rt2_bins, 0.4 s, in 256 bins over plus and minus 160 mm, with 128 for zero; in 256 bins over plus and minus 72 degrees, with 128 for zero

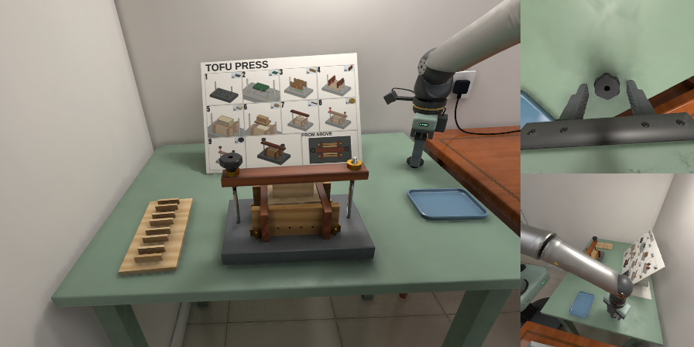R 654 -11 791, 1 0 -100, 87 -50 1, 54. Base. Camera -19 381 1156, 87 2 -50, -1 -100 -6

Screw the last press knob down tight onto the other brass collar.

0 128 128 120 128 128 128 129 128 128 128
